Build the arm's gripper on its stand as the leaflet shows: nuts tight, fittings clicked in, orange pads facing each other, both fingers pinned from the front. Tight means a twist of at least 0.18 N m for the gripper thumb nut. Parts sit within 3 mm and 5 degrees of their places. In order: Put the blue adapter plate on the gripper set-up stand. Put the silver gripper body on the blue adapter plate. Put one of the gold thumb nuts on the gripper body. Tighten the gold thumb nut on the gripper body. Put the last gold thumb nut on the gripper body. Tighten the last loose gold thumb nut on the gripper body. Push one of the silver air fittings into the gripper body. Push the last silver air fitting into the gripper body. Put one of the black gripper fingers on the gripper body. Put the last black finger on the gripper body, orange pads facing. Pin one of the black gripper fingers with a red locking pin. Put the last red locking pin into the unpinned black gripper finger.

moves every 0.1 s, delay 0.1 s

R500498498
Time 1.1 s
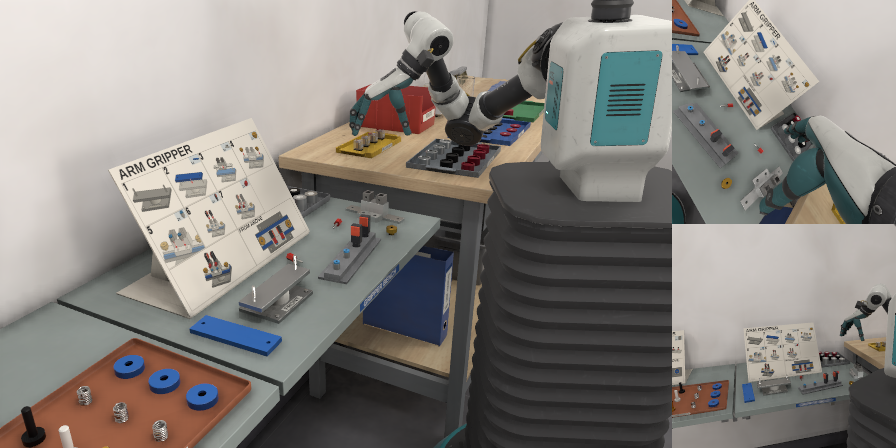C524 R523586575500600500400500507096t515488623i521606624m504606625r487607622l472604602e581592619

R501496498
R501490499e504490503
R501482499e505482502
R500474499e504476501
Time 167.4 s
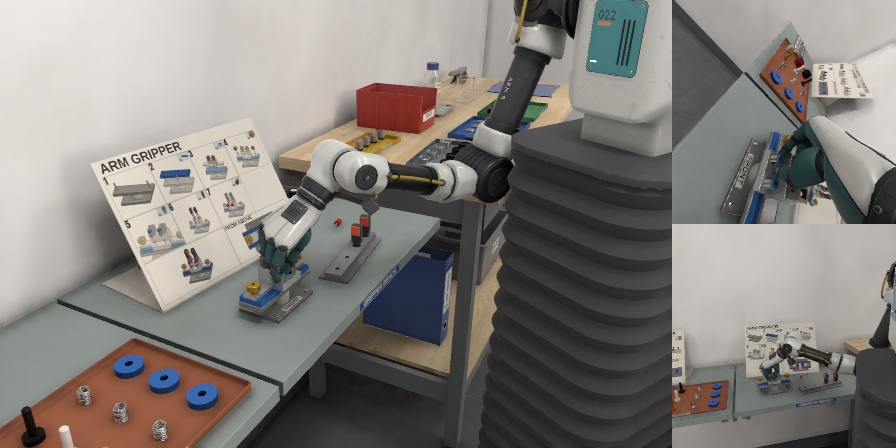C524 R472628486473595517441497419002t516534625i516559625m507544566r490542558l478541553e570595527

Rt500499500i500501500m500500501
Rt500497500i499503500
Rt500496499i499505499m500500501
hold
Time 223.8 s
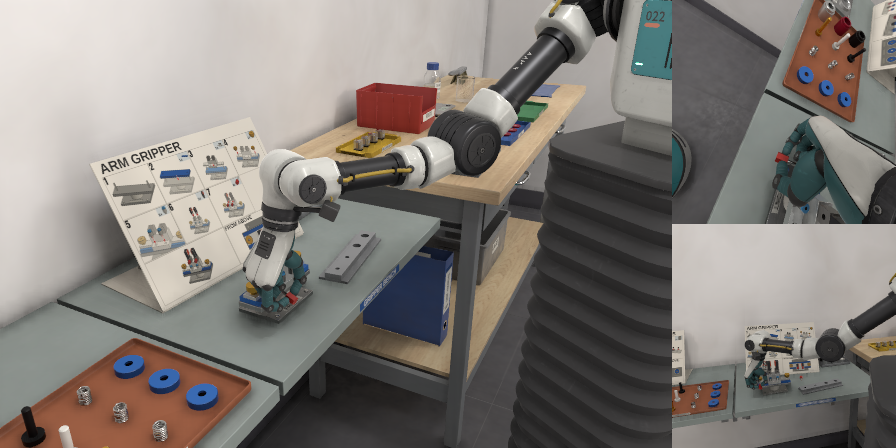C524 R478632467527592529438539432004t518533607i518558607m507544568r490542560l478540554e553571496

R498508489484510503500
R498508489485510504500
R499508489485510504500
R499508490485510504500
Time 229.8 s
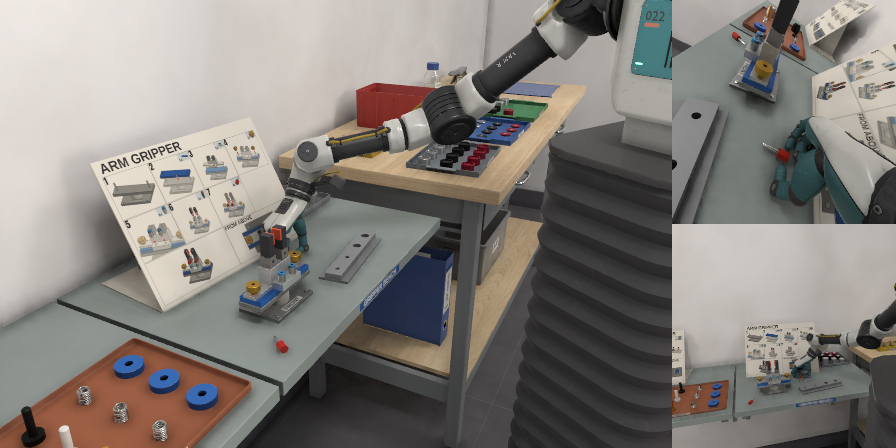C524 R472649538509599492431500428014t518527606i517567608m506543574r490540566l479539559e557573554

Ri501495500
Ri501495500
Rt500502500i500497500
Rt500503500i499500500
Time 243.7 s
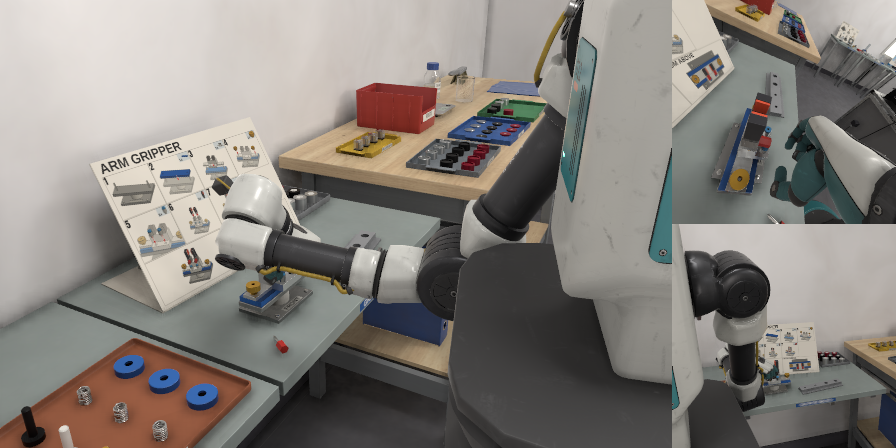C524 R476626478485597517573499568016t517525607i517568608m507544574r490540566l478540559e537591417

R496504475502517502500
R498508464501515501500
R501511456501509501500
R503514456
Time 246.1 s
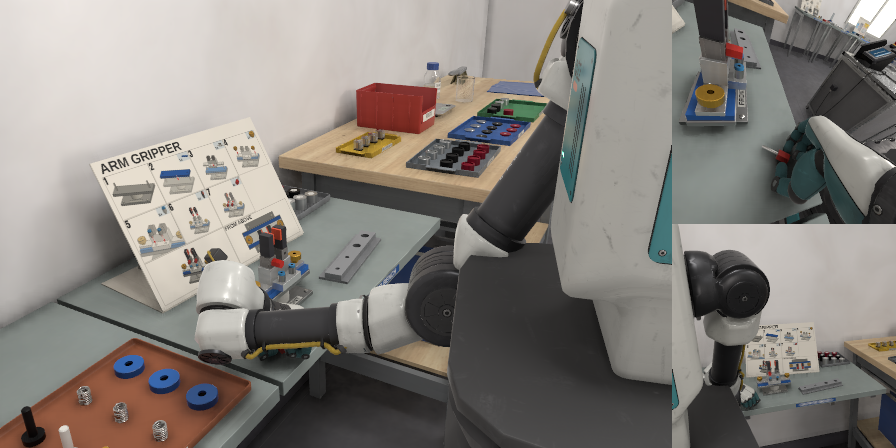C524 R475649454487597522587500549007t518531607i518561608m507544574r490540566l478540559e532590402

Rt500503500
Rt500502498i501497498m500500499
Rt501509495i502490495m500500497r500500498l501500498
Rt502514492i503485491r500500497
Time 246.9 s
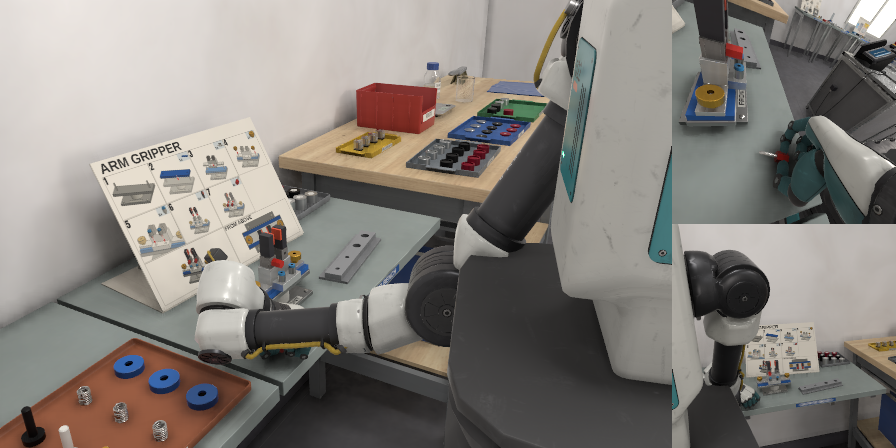C524 R475649454487597523587500549002t517534606i523556606m507544570r491540562l479540556e532590402

Rt502506497i499494498m500500497r499500497l500501498
Rt501503498i500496499m500500497l500501498
Rt501502498i500497499m500500497r500501497l500501498
R501498499t501501499i500498499m500501498r500501499
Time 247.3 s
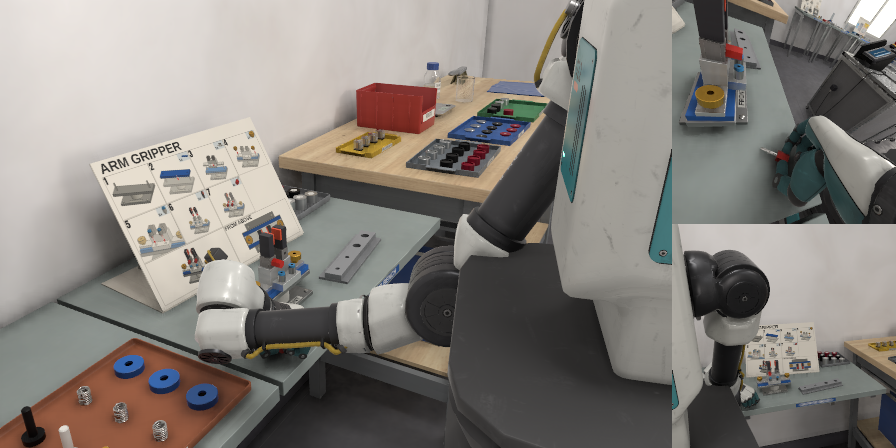C524 R475649454487597523587500549003t518534606i519558608m507544566r490540559l478541553e532590402

R501495499t500500499m500500501r500502500l501500500
R500492499m500500503r500501502l500499502
R500488499r500500502
R501484501500499500500t500503499i501496498l500500501
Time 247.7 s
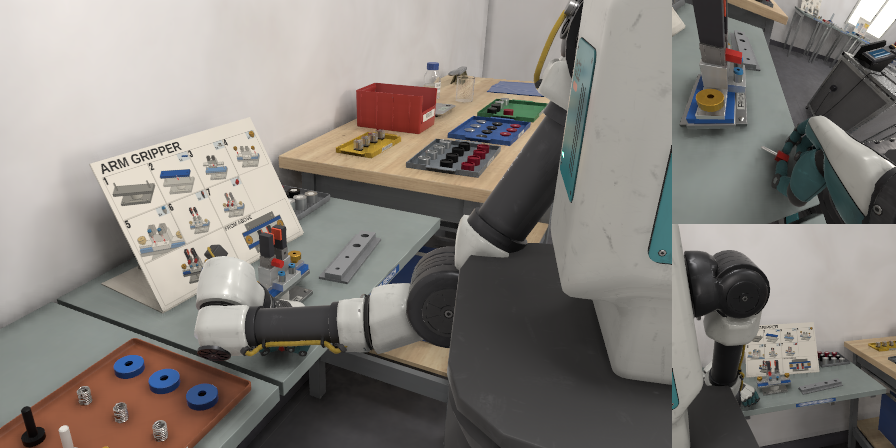C524 R475647454487597522587500549004t518533606i519559608m507544567r490542559l478540554e532590402

R505475508498496502500t500504498i501495497m500500499r500500499l500501499
R508468516497493505500m500500497r500501498l500501498
R510471520496492506500t500504498i500494498r500501497
R509478519496492505500i500495498m500501498l500501498
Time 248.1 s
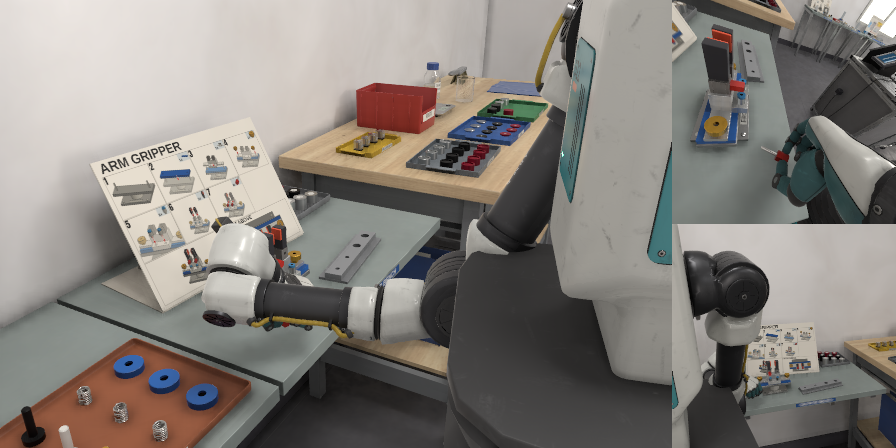C524 R477637459481597518584506555003t518533606i519558607m507544565r490542558l478541553e537592403

R508481518496492505500m500501498r499501498
R508482517496492505500
R508483517496492504500t500502499i501496499m500500501r500500501l501500501
R508485516496492504500i501497499m500499502l501499501
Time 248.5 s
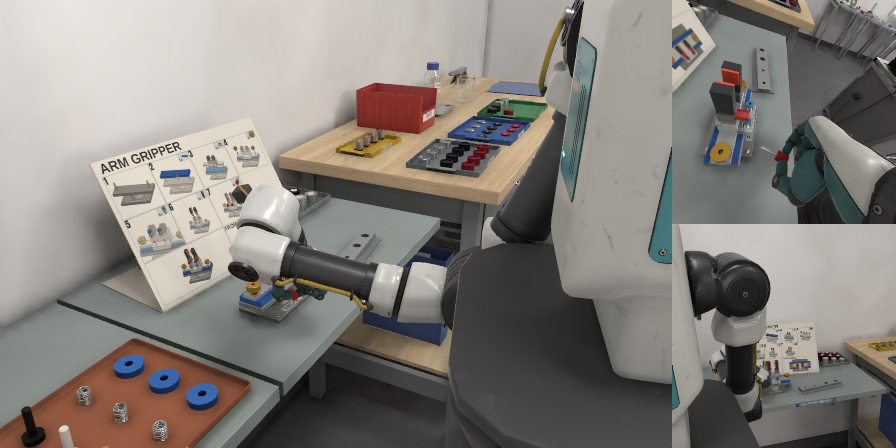C524 R480629467473596509576516563003t518533606i518558608m507545563r490543556l478542551e544594410

R507487516496493505500t500501499m500499503r500499502l501499502
R507488517496493505500m500499503r500499502l501499502
R506491517495492505500i500498499m500500503r500499503l500499503
R506494515495492505500t499500500m500500503r500499503
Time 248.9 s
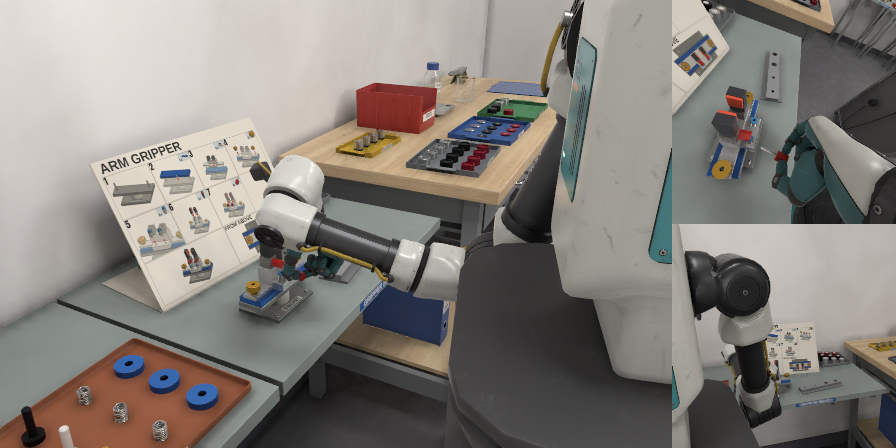C524 R483625474466594500567525570003t519533606i519558608m507544567r490542559l479541554e551595420

R507495514495493505500m500500503r500499503l500499502
R507495515495492505500m500500503l501499502
R508498520493490506500r500500502
R507501525492489507500t500501499
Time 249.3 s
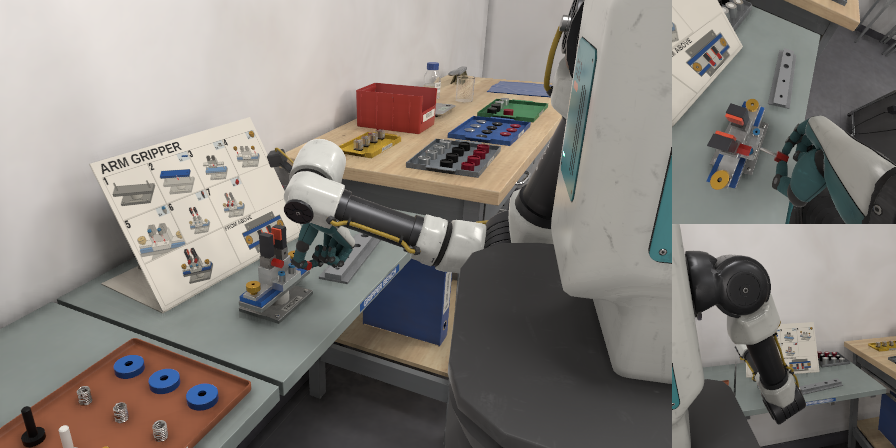C524 R485623480460591488556535575004t518533607i518558609m507544570r490540562l479539556e560592433

R500503525492490506500
R493504520494493504500
R492502511i500497498r500500499
Rm500500499
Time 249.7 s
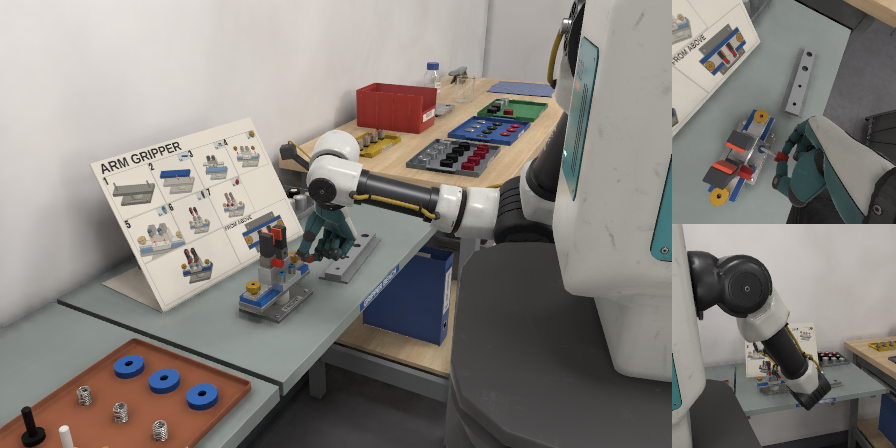C524 R484625490456586473543547577004t518533607i518558608m507544571r490541563l479539557e568585448

hold
Rt500502499l500501499
Ri501496499m500500499r500501498
R498499500500500501500m500500498l500501498
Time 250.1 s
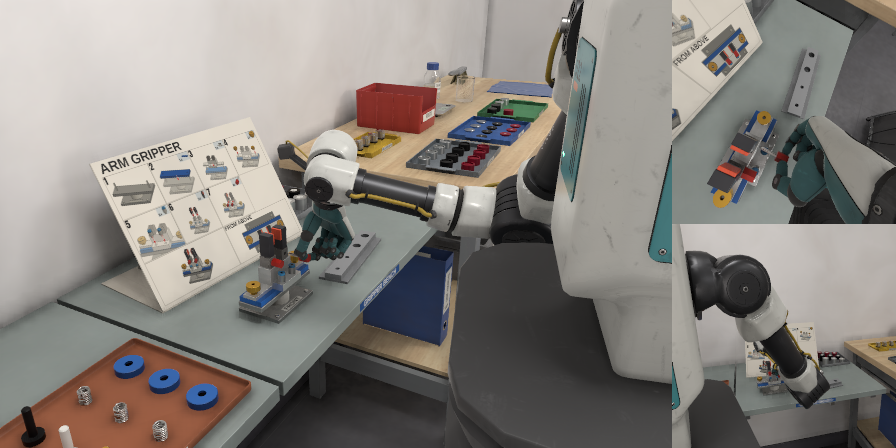C524 R484625490456586473543547577003t518533607i518558608m507544570r490541562l479540556e567585449

R495499501
R493499501i500497498
R494498501t500501499i500498498
R496498501m500500501r500499501l500500501
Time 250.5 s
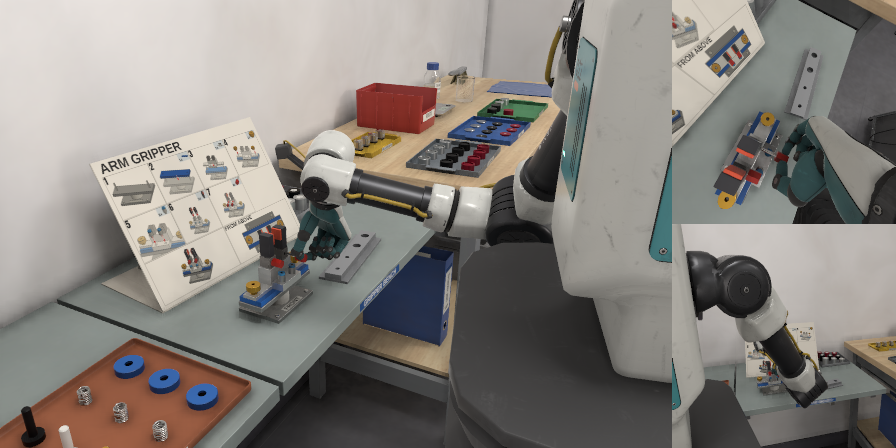C524 R482625491455585473543547577003t518533607i519558608m507544568r490542561l479540555e566585448

R497498501t500500499i500499499m500500502
Ri500498499r500500502l501499502
Rt500502499r500500501l501499501
Rt501503499i501496498m500500499r500500499l500500499
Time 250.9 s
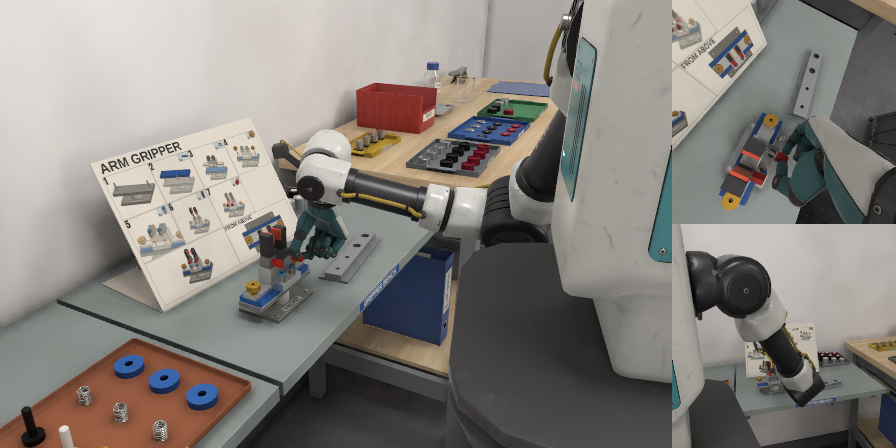C524 R481625491455585473543547577003t518532606i518558608m507544570r490541562l479540556e564585448

Rt500504498i501495498m500500497r500500497l500500498
Rl500501498
R497498501500498499500t500503498i501496498m500500497r500501498l500501498
R495497504t500501499i500497498
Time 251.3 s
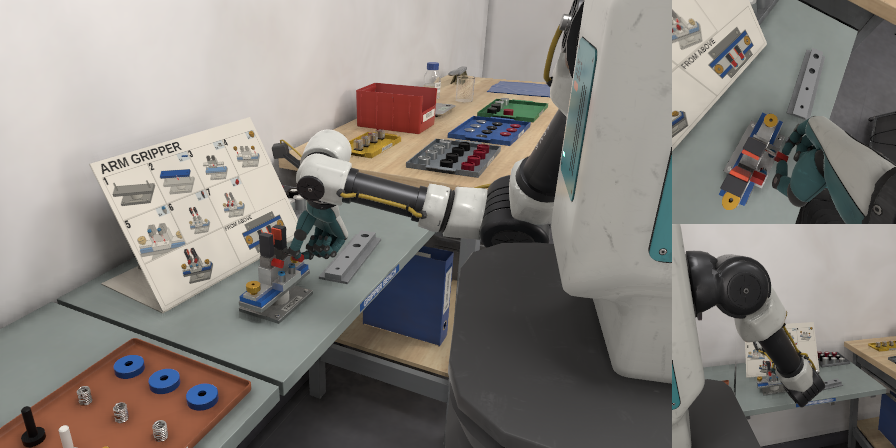C524 R481625491455585473543547577003t518533606i519558608m507544567r490541560l478540554e564585448

R493497504m499500500
R492498504500499500500i500498499m500500502r500500501l501500501
R492499503m500500503r500499502l501499502
R494499502m500500503r500499503
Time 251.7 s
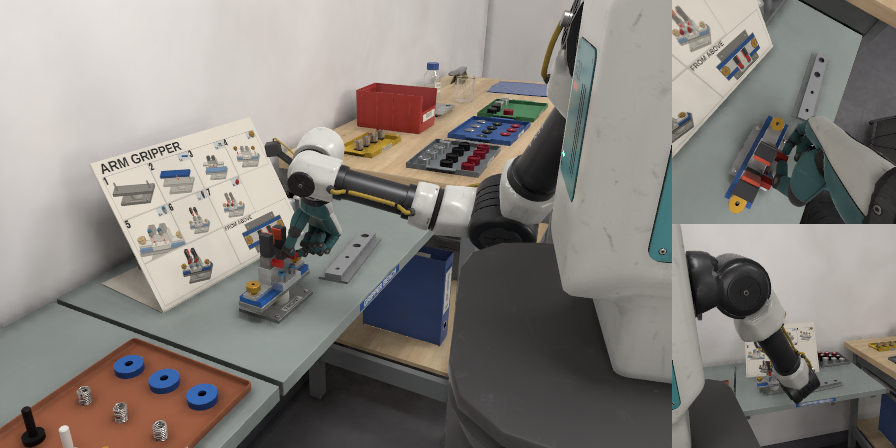C524 R477625493456585472541547578003t518533607i518558608m506544567r490541560l479541554e560584448

R496498501l500499502
Rt500500499m500500502
hold
hold
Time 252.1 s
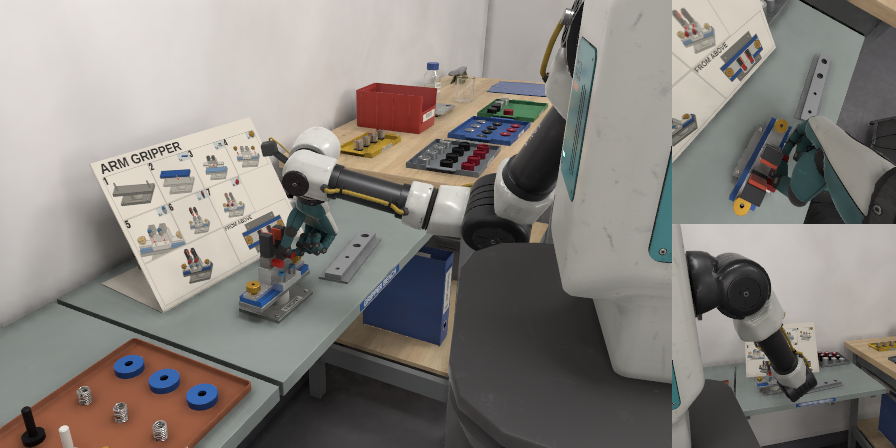C524 R476625494456585472541547578003t518533606i518558608m506543570r490541562l479539556e557584448

Rt500501500i500499499
Ri500501500m500500499
Rt500498500i500502500
Rt500495500i500504500
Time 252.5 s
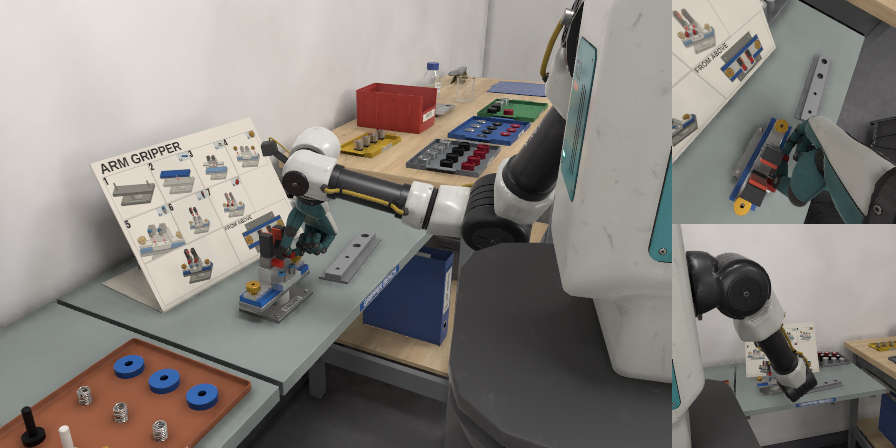C524 R476625494456585472541547578003t518533606i518559608m507544570r490541562l479539556e557584448

Rt500493501i499508500m500500501r500500501l500500501
Rt500496500m500500503r500500502l500500502
Rm500500504
Rr500500502l500500502
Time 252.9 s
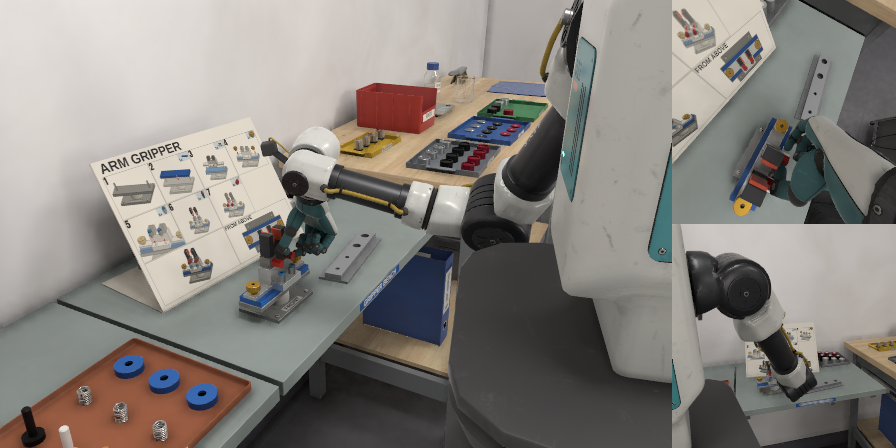C524 R476625494456585472541547578014t518527606i517566608m507543572r490541564l478539558e557584448

R506497496
R516495490r500500502
R525488485
R530477482
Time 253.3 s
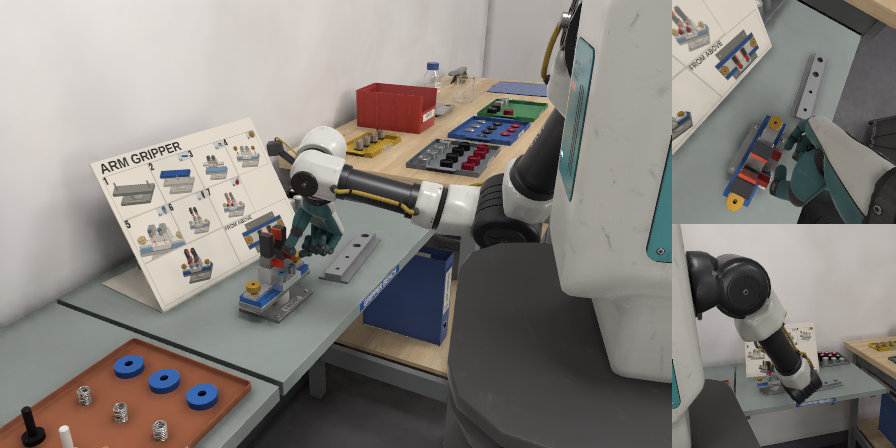C524 R480624492456586472541547578014t518527606i517567608m507543574r491541566l478539559e561584448

R531470482
R529468483m500500501
R521475486
R509487492
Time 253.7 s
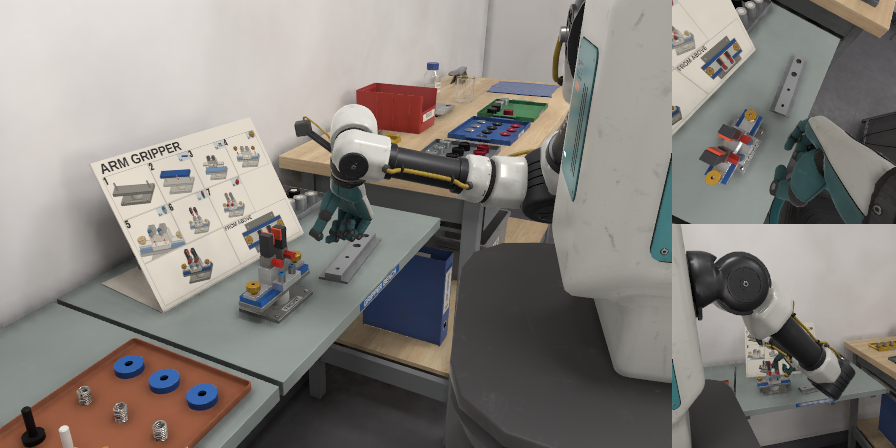C524 R493612485456586473541546578014t518527606i517567608m507543574r490541566l478539559e580576458

R501496497
hold
hold
hold
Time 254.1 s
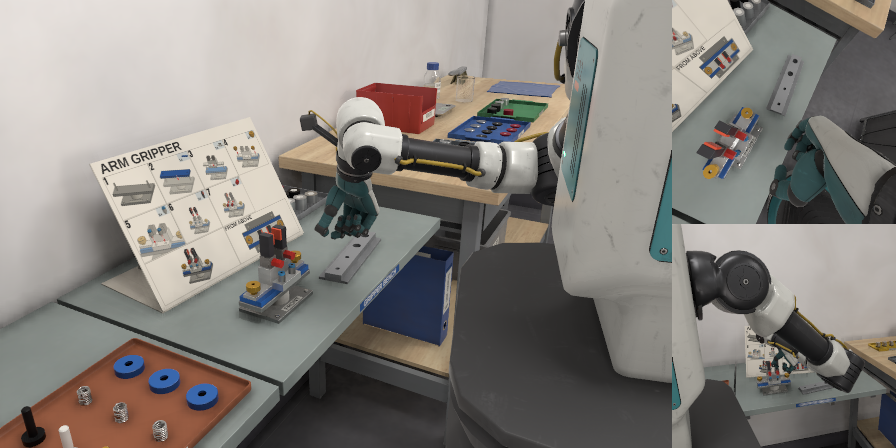C524 R494611484456585472541547578014t518527606i517567608m507543574r490541566l478539559e584571462

hold
R499499499
hold
hold
hold
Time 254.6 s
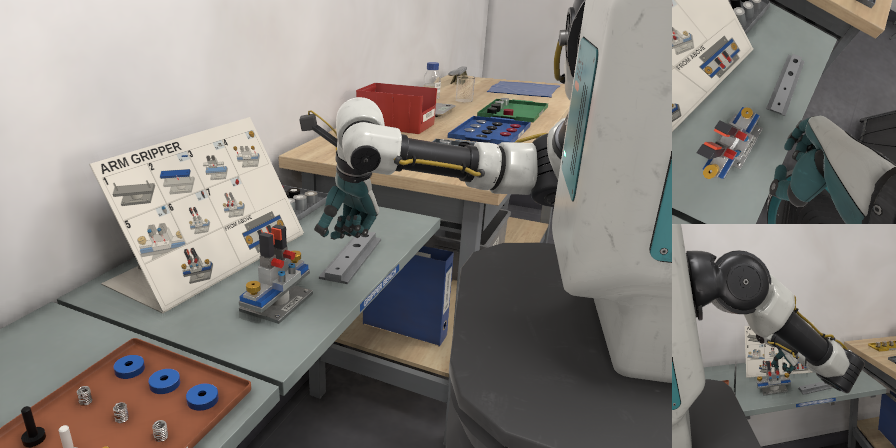C524 R494611484456585472541547578014t518527606i517567608m507543574r490541566l478539559e584572462

hold
hold
hold
hold
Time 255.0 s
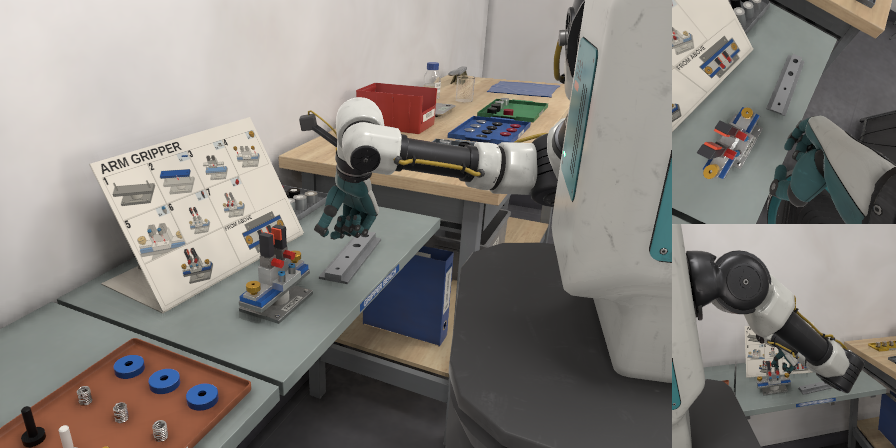C524 R494611484456585472541547578014t518527606i517567608m507543574r490541566l478539559e584572462

hold
hold
hold
hold
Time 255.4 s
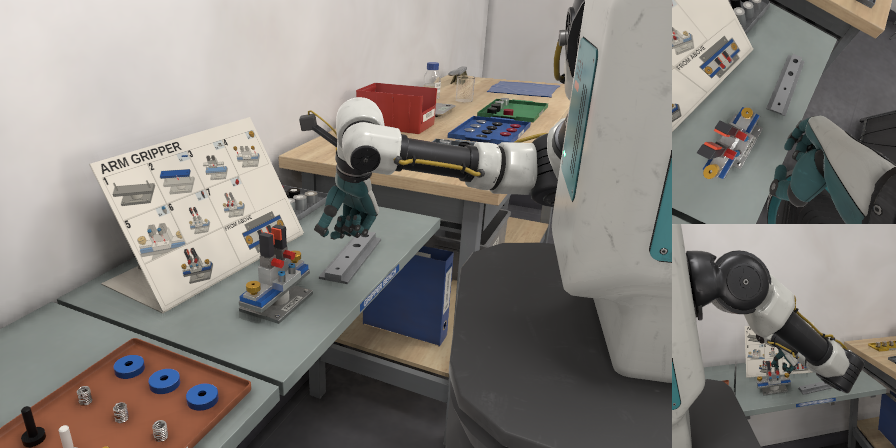C524 R494611484456585472541547578014t518527606i517567608m507543574r490541566l478539559e584572462

done
